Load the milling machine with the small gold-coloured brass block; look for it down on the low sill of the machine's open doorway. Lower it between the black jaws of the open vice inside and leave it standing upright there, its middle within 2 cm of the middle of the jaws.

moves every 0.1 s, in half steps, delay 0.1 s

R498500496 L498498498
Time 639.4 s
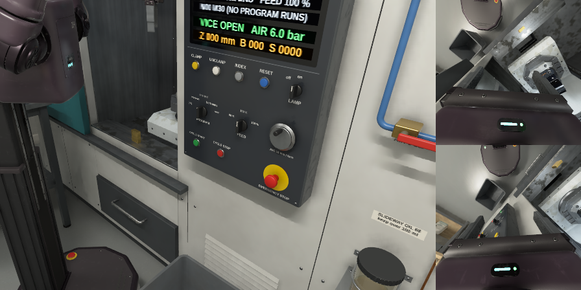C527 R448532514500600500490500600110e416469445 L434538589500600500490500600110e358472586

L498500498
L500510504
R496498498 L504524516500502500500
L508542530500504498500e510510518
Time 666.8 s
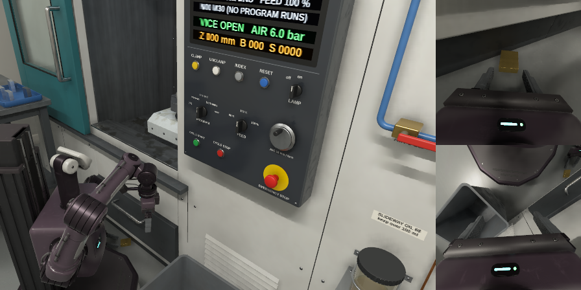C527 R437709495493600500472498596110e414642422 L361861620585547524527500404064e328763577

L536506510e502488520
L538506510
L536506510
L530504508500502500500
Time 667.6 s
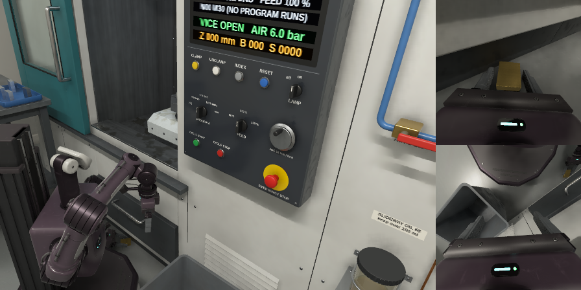C527 R437709495493600500472498596110e414642422 L373864623585547523526500404064e331762582

hold
L500498500500500500460
L500498500500500500460
L500498500502500500460
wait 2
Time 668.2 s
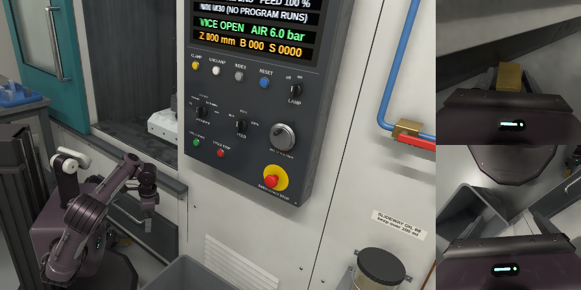C527 R437709495493600500472498596110e414642422 L373864623585547523526500404064e331762582

hold
hold
L500498500500500500460
L500498502500500500490
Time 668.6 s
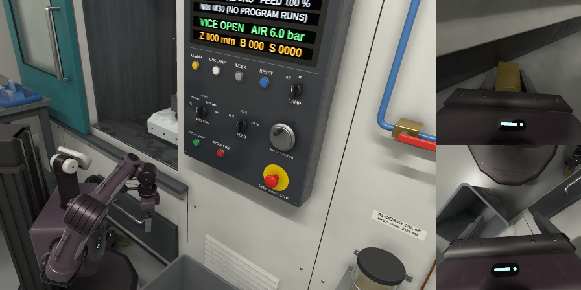C527 R437709495493600500472498596110e414642422 L373864623585547523526500404048e331762582

L500498500500500500490
L500498500500500500490
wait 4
L494496496
L486494492
L474488486
L464480480
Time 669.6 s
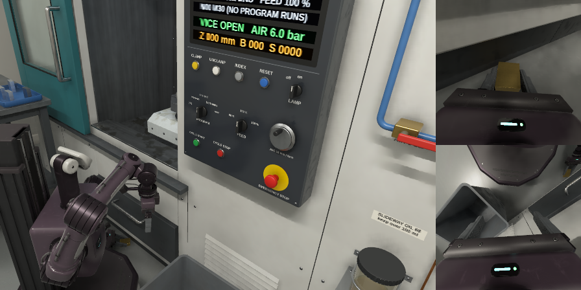C527 R437709495493600500472498596110e414642422 L371864622585547523526500404048e329761582

L454474468498498504500
L450470458496498508500
L450470448494500510500
L452470440492500512500
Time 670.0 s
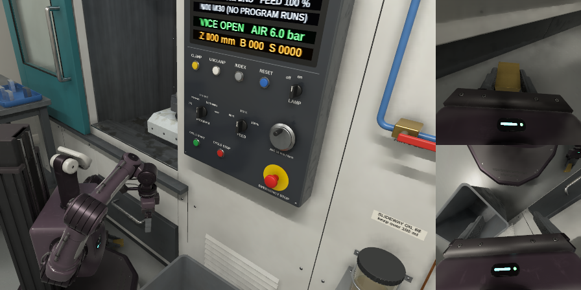C527 R437709495493600500472498596110e414642422 L363860616583551523528499404048e324753585

L454470438492500516500
L458472440492500516500
L464476446492500514500
L468478452492500512500
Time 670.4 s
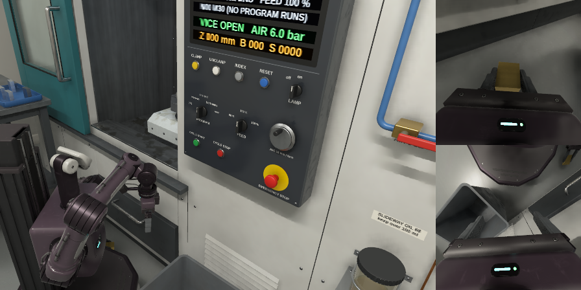C527 R437709495493600500472498596110e414642422 L353854603576561520528497404048e321741593

L476482464494500508500
L482488474496500506500
hold
L498496496
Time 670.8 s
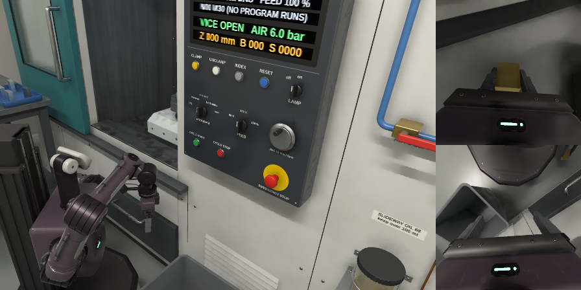C527 R437709495493600500472498596110e414642422 L347851594571568517529494404048e321735597

L500496500
hold
hold
R500496498 L500494500
R500490498e500490502 L500488500e498490498
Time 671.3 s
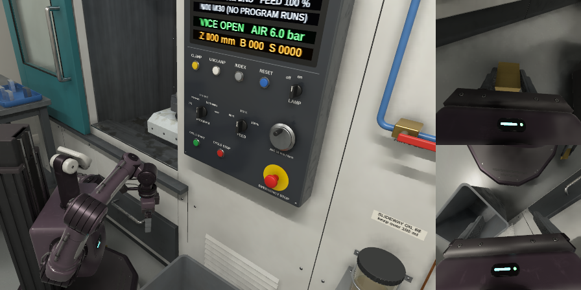C527 R437709495493600500472498596110e414642422 L347850594571568517529494404048e321735597

R498484498e502482502 L500480500e498482498
R498478498e502476500 L498474498e498478498
R500472498e502472502 L500468500e500472498
R500464498e502464502 L500462500e500466500
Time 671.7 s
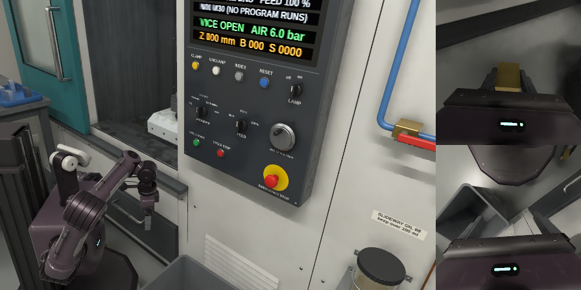C527 R437706495493600500472498596110e414639422 L347847594571568517529494404048e320731596

R498460500e500460502 L500456500e500460500
R498454500e496456504 L498452500e500456502
R500450498e494456506 L498446500e502452504
R500452498e496456504 L500448498e500454504
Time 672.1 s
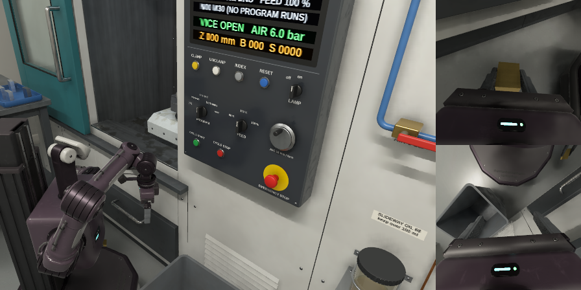C527 R437697495493600500472498596110e413631423 L347838594571568517529494404048e321723597

R500456498e498458502 L500454500e500458500
R498458498e500458502 L500456500e500460498
R498456498e500458502 L500454500e500458500
R500456498e500458502 L500454500e500458500
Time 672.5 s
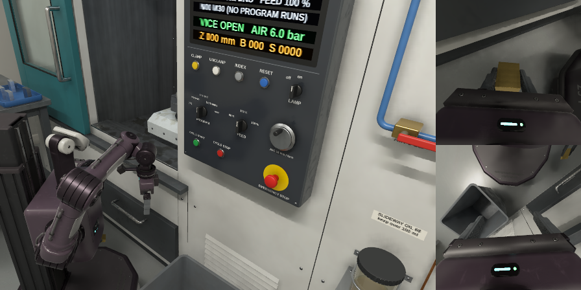C527 R437687495493600500472498596110e413621423 L347828594571568517529494404048e321713597

R500458498e500458502 L498454500e498458500
R500462498e500460502 L498458500e498460498
R498460498e498460502 L498456498e500460500
R498458498e500460502 L500456498e500460500
